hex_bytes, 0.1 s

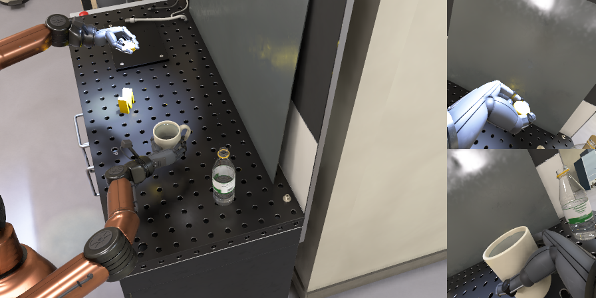R -165 1156 1056, 11 17 98, 99 -1 -11, 74, tips 12 -11 102, 17 77 107, 3 73 106, -10 75 103. L -258 926 1194, 76 29 -58, -61 0 -80, 9, tips 13 -22 103, 14 -46 104, 5 -39 52, -8 -37 46. Camera 1260, 0 75 66, 100 0 0

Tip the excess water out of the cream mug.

81C81A7477C480080A4428008008008008008008008008008008008008067FA8407E97E7816FF6800800800800800800800800800800800800
